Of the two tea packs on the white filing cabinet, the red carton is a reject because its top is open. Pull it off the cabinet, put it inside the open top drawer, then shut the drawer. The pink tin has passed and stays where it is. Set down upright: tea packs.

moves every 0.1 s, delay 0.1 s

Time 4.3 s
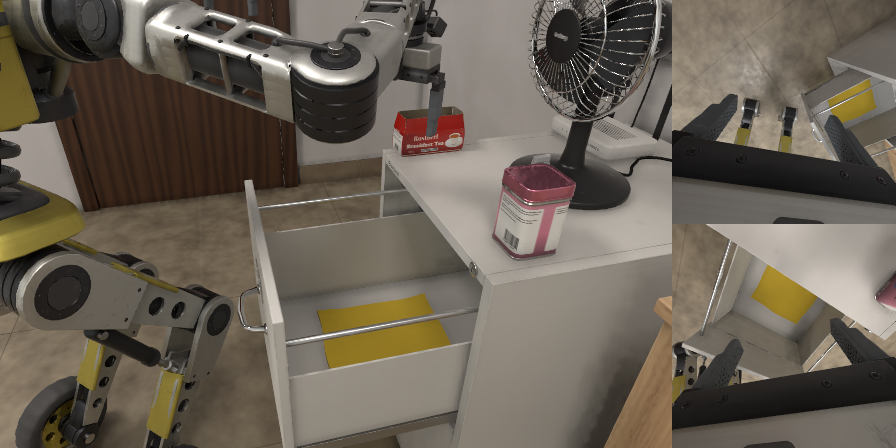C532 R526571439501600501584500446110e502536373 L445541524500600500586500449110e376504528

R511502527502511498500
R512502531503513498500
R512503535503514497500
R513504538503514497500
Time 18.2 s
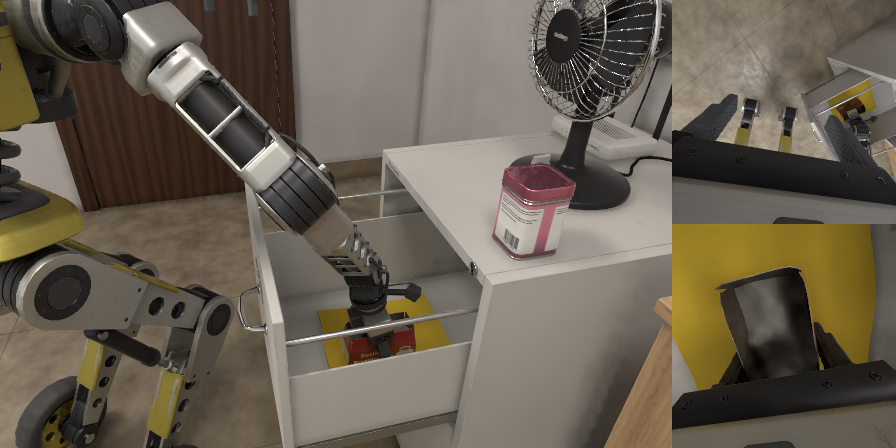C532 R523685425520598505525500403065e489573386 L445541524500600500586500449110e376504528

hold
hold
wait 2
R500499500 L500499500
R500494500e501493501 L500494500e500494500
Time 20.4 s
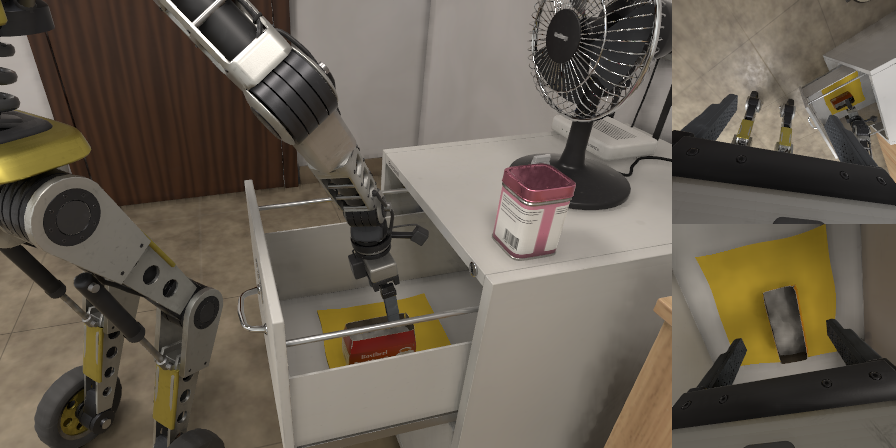C532 R524652425520598505525500403101e489541386 L445507524500600500586500449110e376472528

R500498500
hold
hold
hold
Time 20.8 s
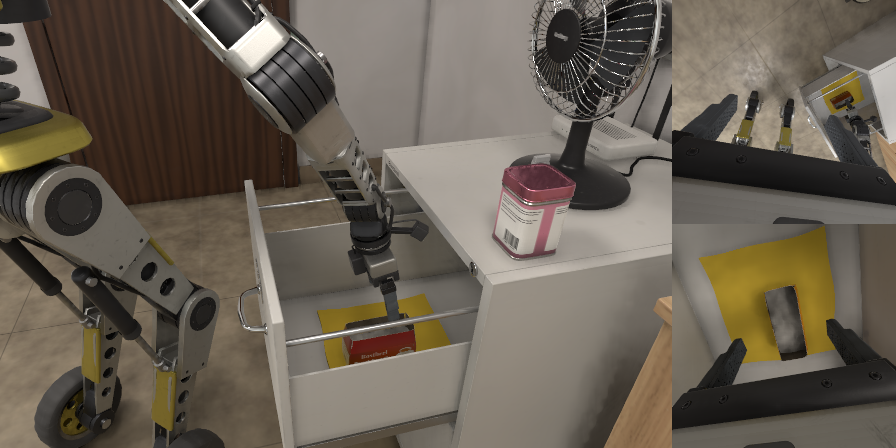C532 R523651425519598505526500403101e489539387 L445506524500600500586500449110e375469528

R500494499500500500497
R499489499
R498484498500500500496
R497480497
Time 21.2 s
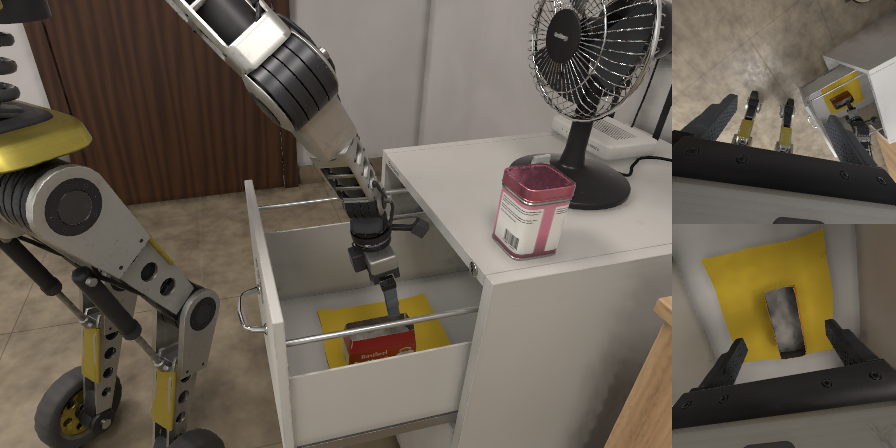C532 R523648425520598505526500403098e490537385 L445506524500600500586500449110e375469528

R497477497500500500496
R496475497
R495473497500500500496
R495471497
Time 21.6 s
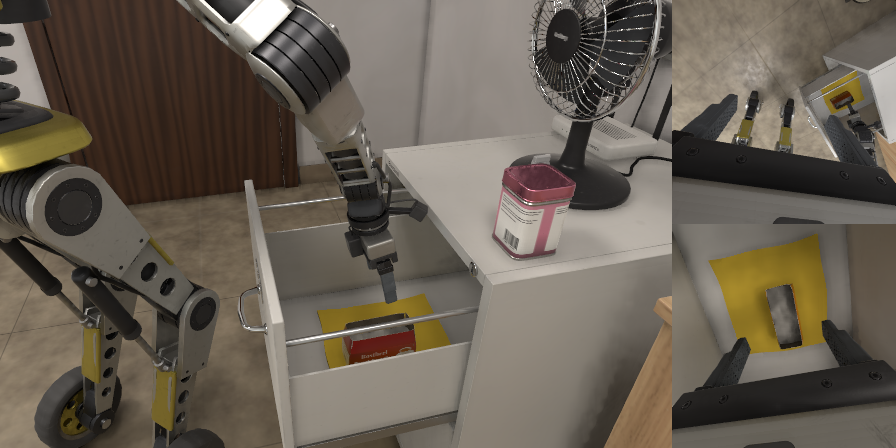C532 R522638423520598505525500403091e493529379 L445506524500600500586500449110e375469528

R493470496500500499496
R491468496
R487468495501500500496
R484468493
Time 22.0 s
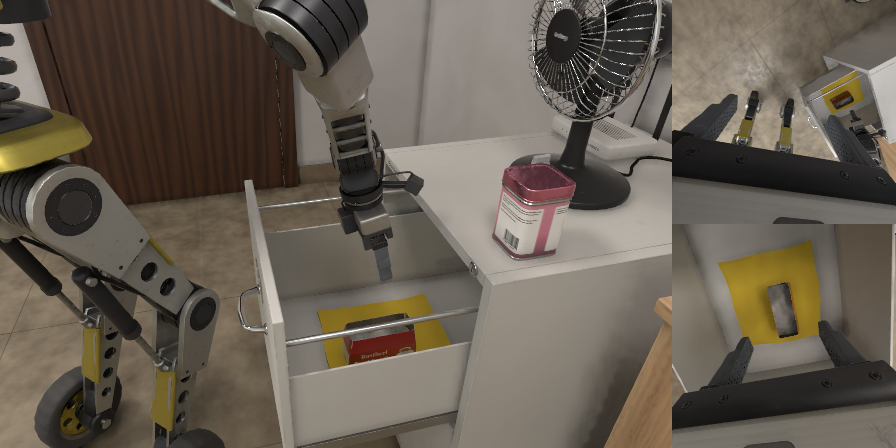C532 R519625422521598505525499403083e497517373 L445506524500600500586500449110e375469528

R481468492500500499496
R478468491500500498500
R475469490501500498496
R472471489501500498500
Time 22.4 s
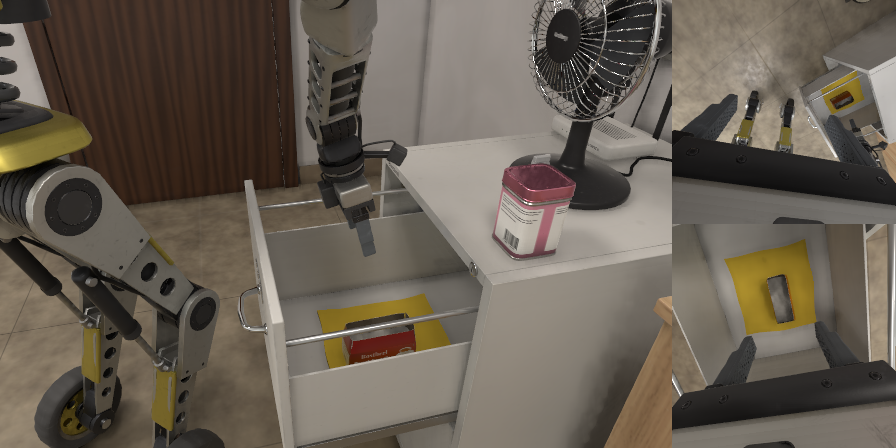C532 R511611418523597506526500403075e501500371 L445506524500600500586500449110e376469528

R469475487500501498496
R467480485500501498500
R465485484501500497496
R465488484501500496500
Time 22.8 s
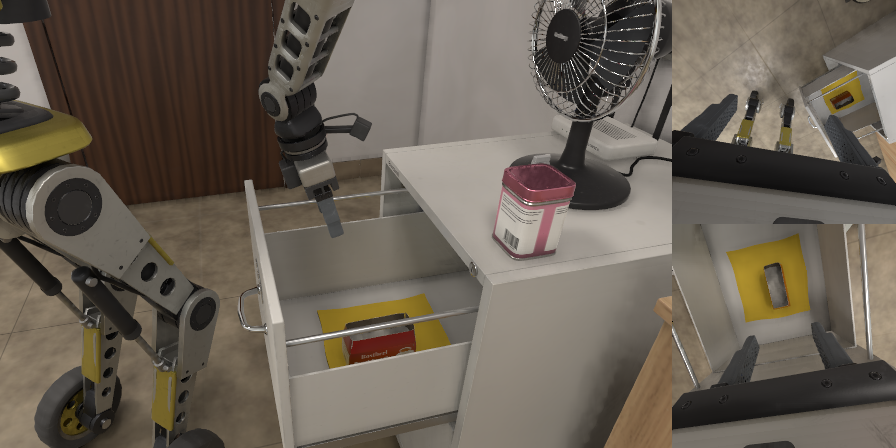C532 R497600413526596507525500403067e504487374 L445506524500600500586500449110e376469528

R464493485501500495496
R464499486501500495500
R465506487501500495496
R466511488501500495500
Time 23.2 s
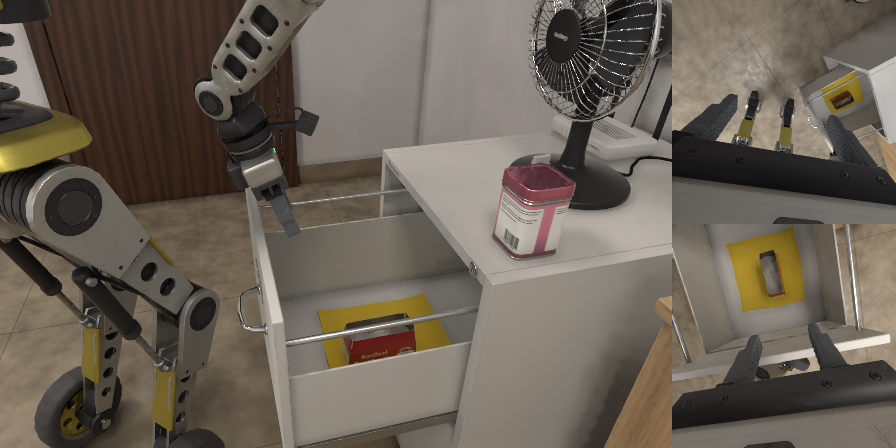C532 R482596406532594508525500403059e502491372 L445506524500600500586500449110e375469528

R469516488501500496496
R473521489501500496500
R479524492501500496496
R484525494501500496500
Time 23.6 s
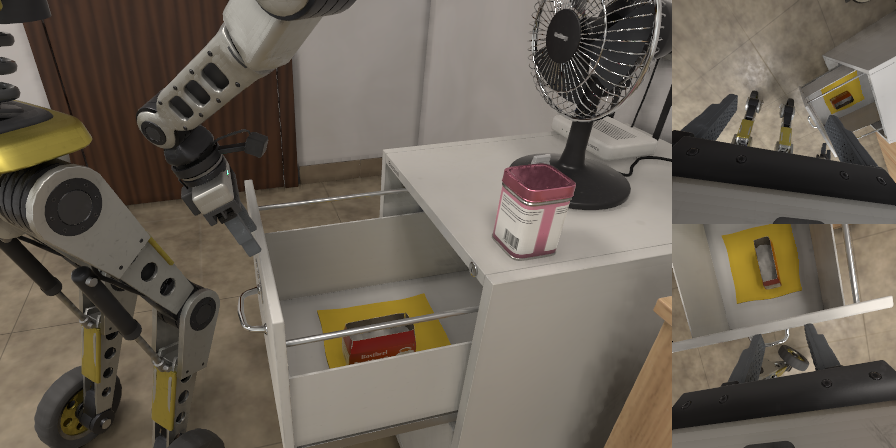C532 R468603401539592510525500403051e494508364 L445506524500600500586500449110e375469528

R490525495501500496496
R496524497501500497500
R501522500501500498496
R503520502
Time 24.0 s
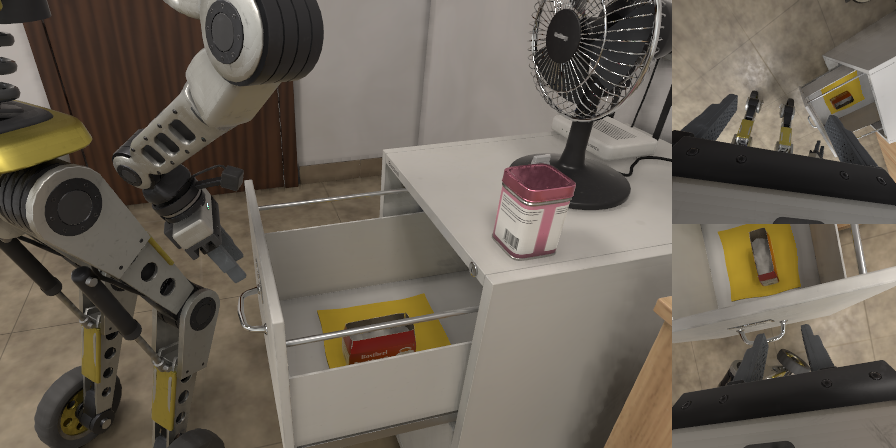C532 R464614399544589511525500403043e486520360 L445506524500600500586500449110e375469528

R504517502500500499496
R504514501500500498500
R503508501500500499496e499505503
R501502500e502501503
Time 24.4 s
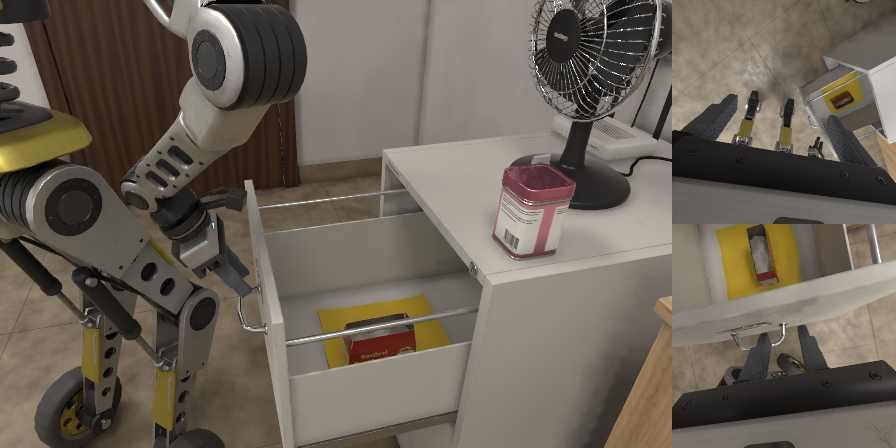C532 R465622399546588512525500403035e482525360 L445506524500600500586500449110e375469528

R500499500500500500496
hold
R499500500500500500496
hold
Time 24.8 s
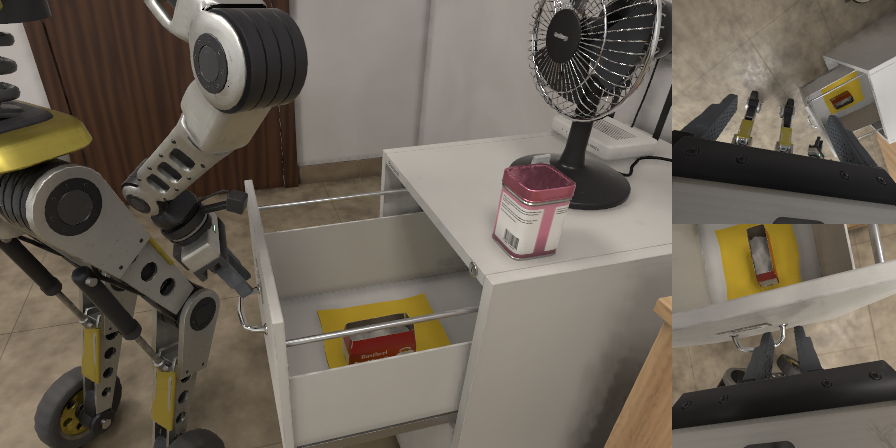C532 R466622399547588512525500403027e483525361 L445506524500600500586500449110e375469528

R500500500500500500496
hold
R500500500500500500496
hold
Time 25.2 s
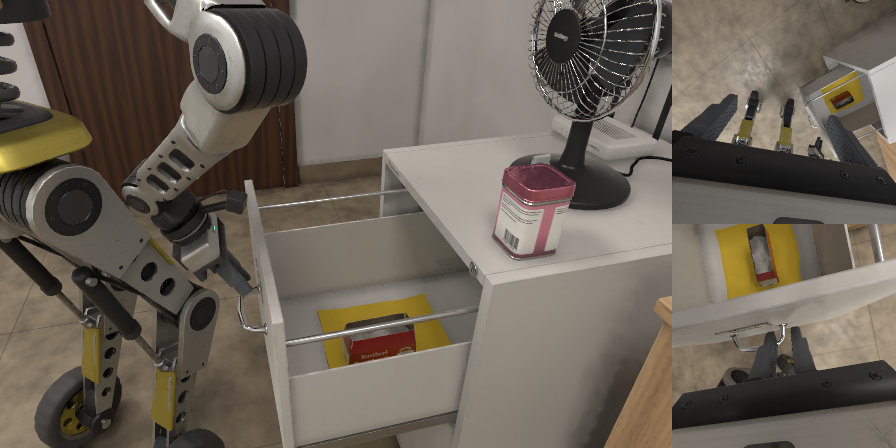C532 R465622399546588512525500403019e482525361 L445506524500600500586500449110e375469528

R500500500500500500496
hold
R500500500500500500497
hold
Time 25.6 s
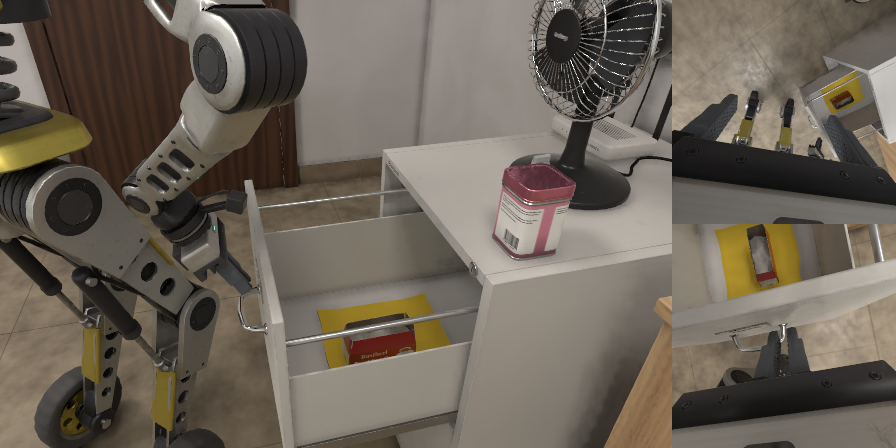C532 R465622399546588512525500403011e482525361 L445506524500600500586500449110e375469528

R501500500500500500497
R503500501
R506500501
R508500501
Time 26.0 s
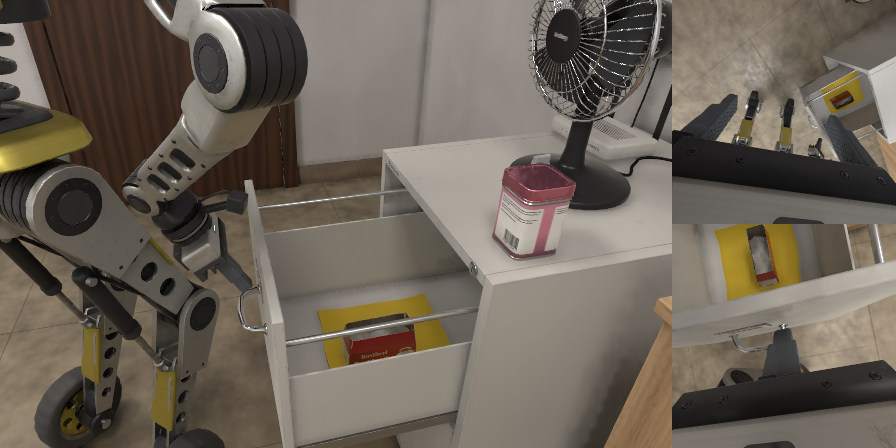C532 R466622400546588512525500403000e483525361 L445506524500600500586500449110e375469528

R509500502
R511500502
R512500502
R515500503
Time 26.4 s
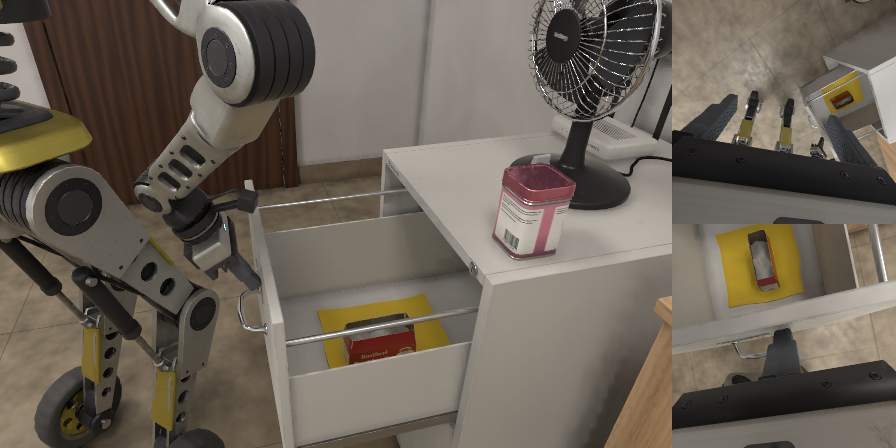C532 R469622400546588512525500403000e485523362 L445506524500600500586500449110e375469528

R519499504
R520499504
R520499505
R520499505
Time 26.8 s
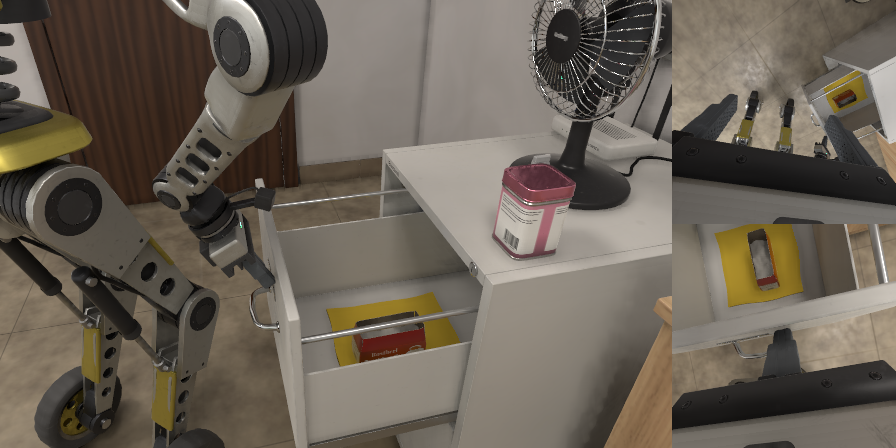C532 R475622402546588512525500403000e487521363 L445506524500600500586500449110e375469528

R521499506
R523500507
R524500508
R524500508
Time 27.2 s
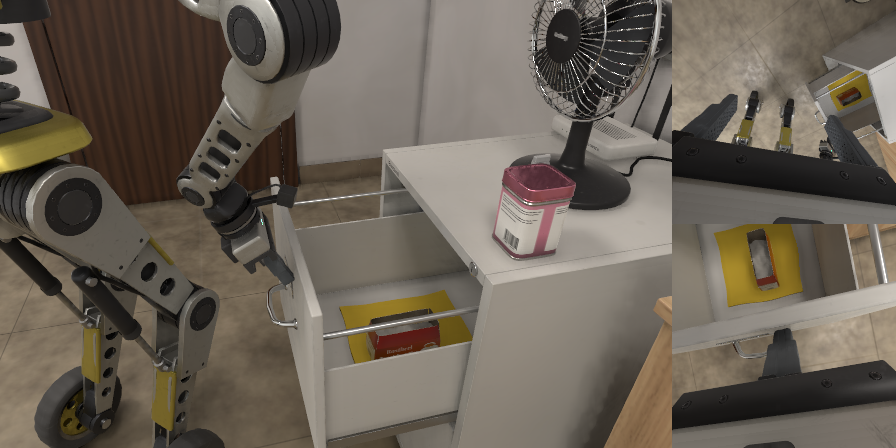C532 R483622404546588512525500403000e490518365 L445506524500600500586500449110e375469528

R524500507
R524500507
R524499506
R524499506
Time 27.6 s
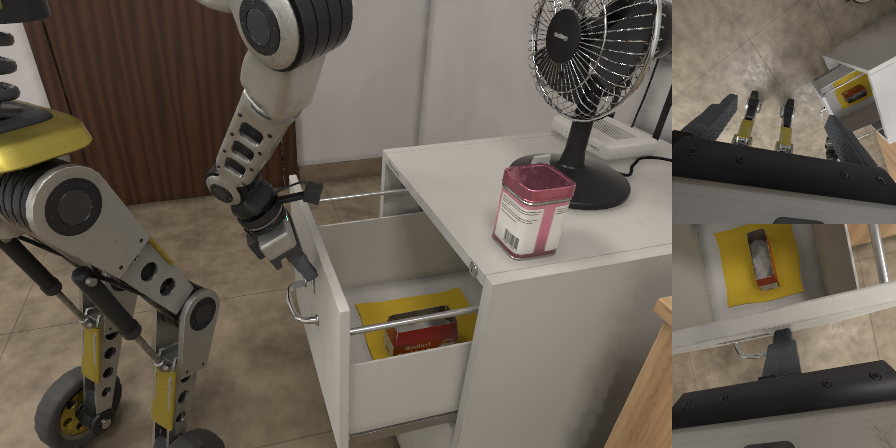C532 R492622406546588512525500403000e493516366 L445506524500600500586500449110e375469528

R526500506
R526500506
R526500506
R525499506
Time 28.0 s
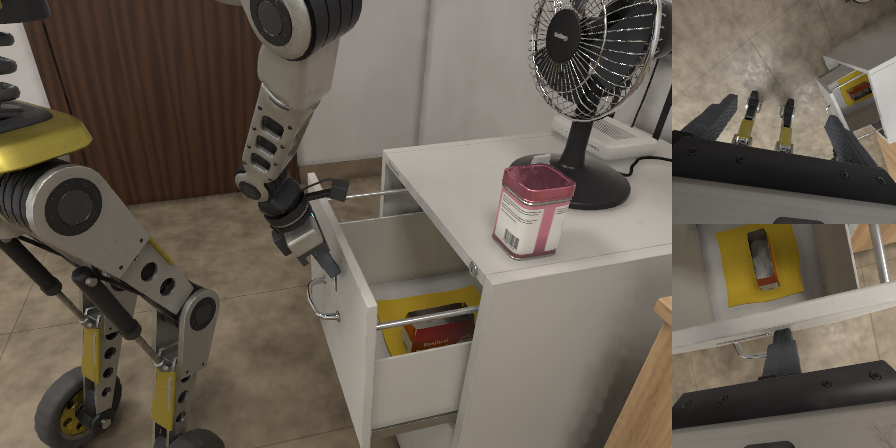C532 R502622409546588512525500403000e495513368 L445506524500600500586500449110e375469528

R526499506
R526499506
R525499506
R524499506
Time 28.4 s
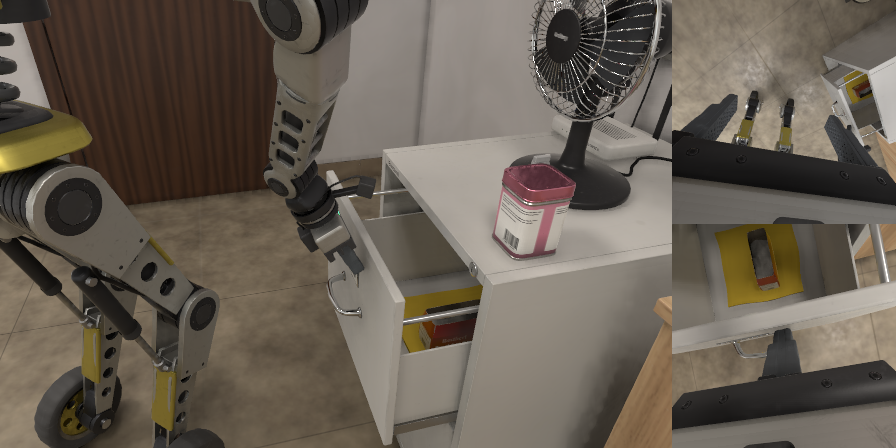C532 R512622411546588512525500403000e497512369 L445506524500600500586500449110e375469528

R524499506
R524499507
R524500507
R523500506
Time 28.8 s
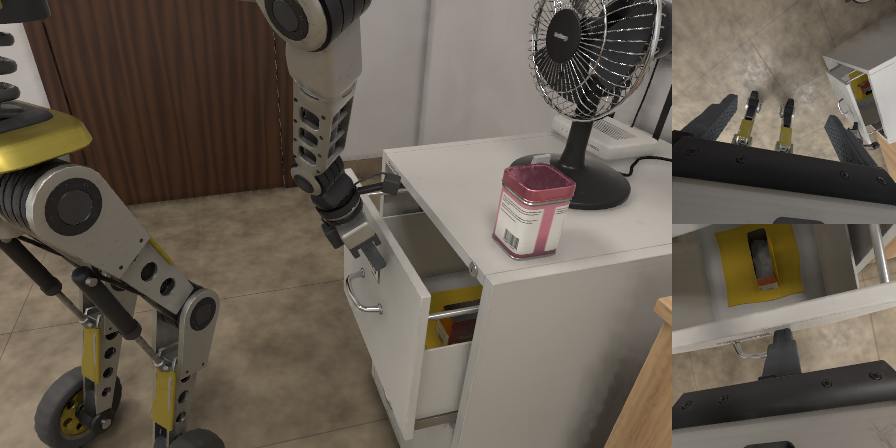C532 R521622414546588512525500403000e497512371 L445506524500600500586500449110e375469528

R521499506
R519499505
R519499505
R518499505
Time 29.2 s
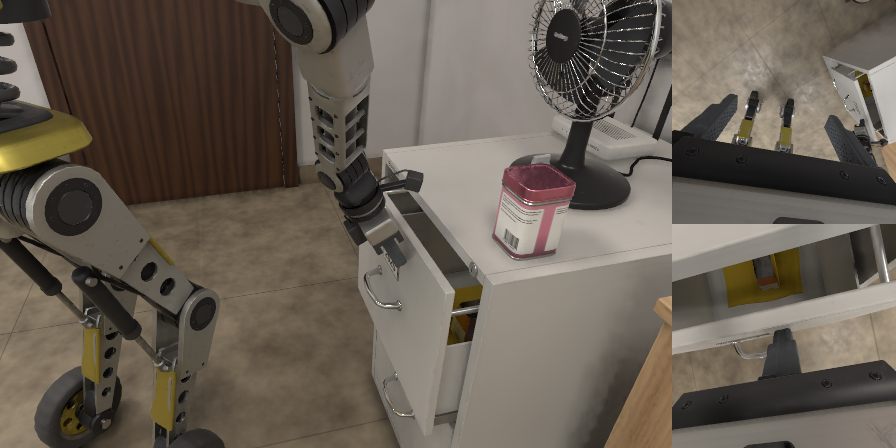C532 R529622416546588512525500403000e498513372 L445506524500600500586500449110e375469528

R517498505
R515499504
R514499504
R512499504
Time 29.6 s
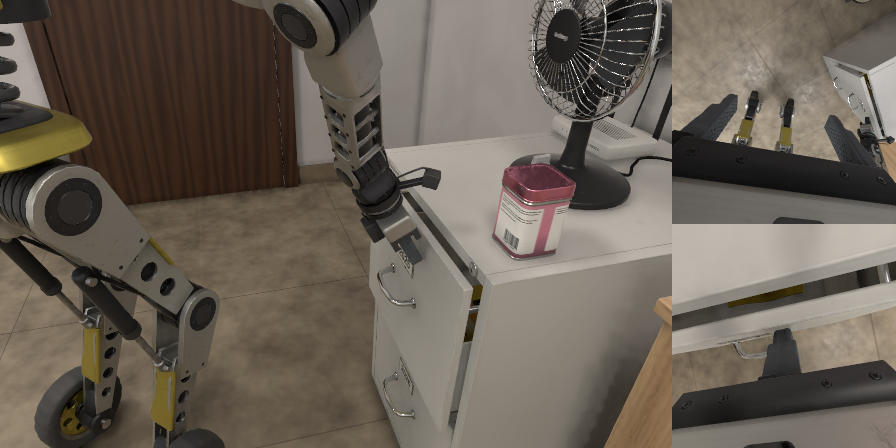C532 R536622418546588512525500403000e499514374 L445506524500600500586500449110e375469528

R511500503
R509500503
R507500502
hold
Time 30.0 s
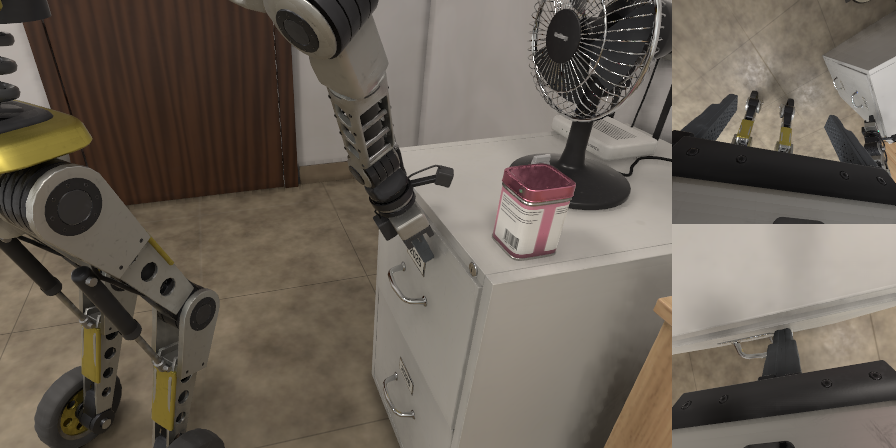C532 R541622419546588512525500403000e499515375 L445506524500600500586500449110e375469528

hold
hold
hold
R494499498500500500511
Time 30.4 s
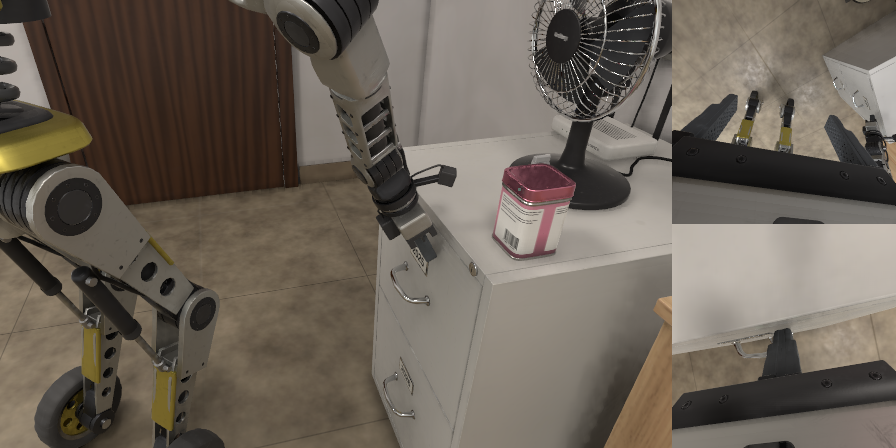C532 R542622419546588512525500403000e499515375 L445506524500600500586500449110e375469528

R487497496500500500531
R480494494
R475492494500500500524
R472489494
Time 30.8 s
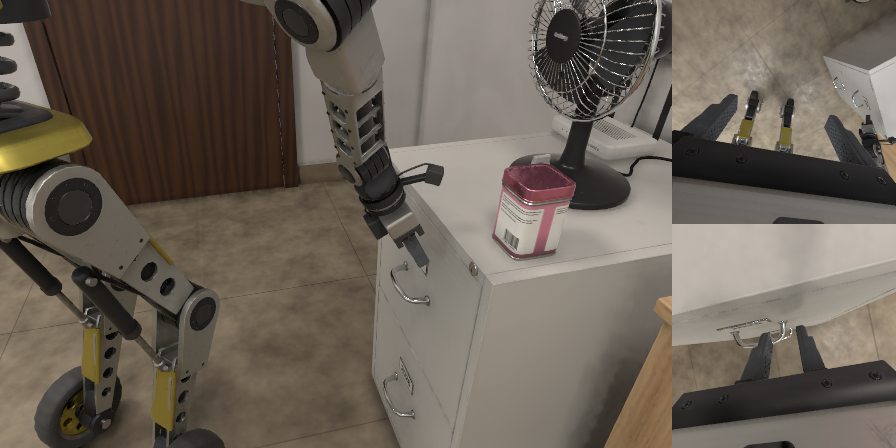C532 R535620418546588512525500403045e499512373 L445506524500600500586500449110e375469528

R471486494500500500524
R471484493
R471482492500500500519
R473482493
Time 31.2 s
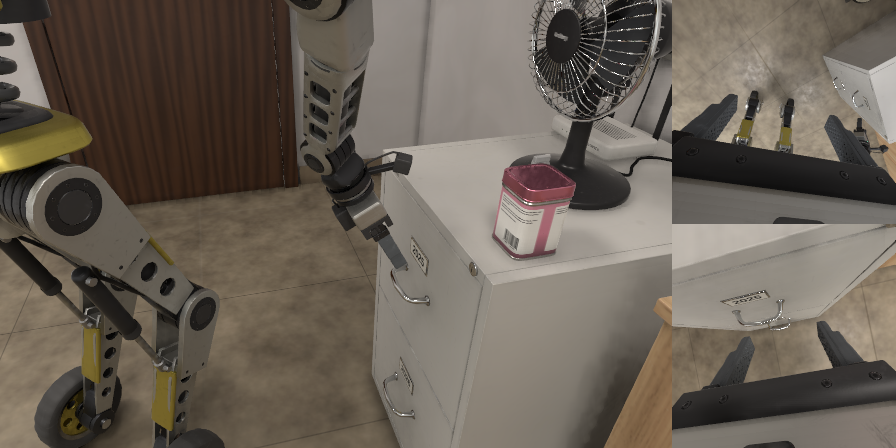C532 R522614415547588512525500403094e500505371 L445506524500600500586500449110e375469528

R475482494500500500511
R480485495
R486488495
R493494497
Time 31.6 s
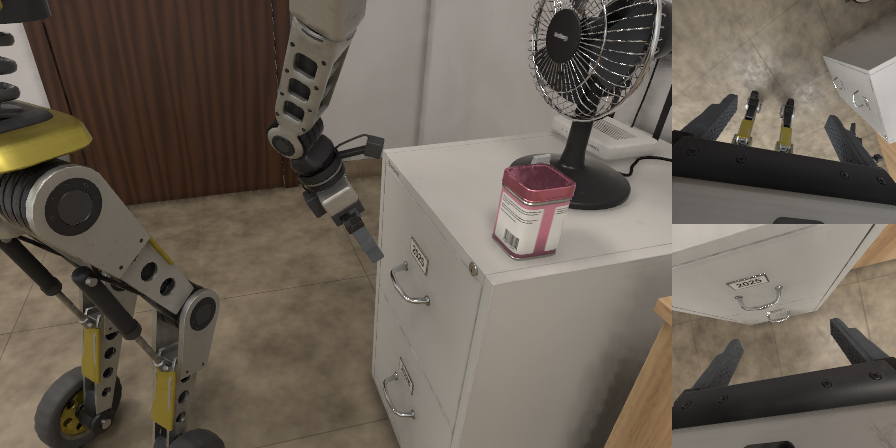C532 R513607412547588512525500403110e501497371 L445506524500600500586500449110e375469528

R497498499
hold
hold
hold
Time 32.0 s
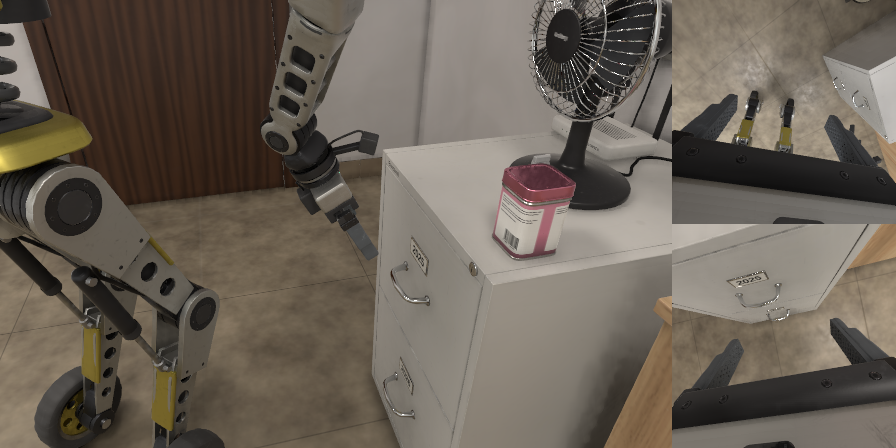C532 R511605411547588512525500403110e502495371 L445506524500600500586500449110e375469528

hold
hold
hold
hold
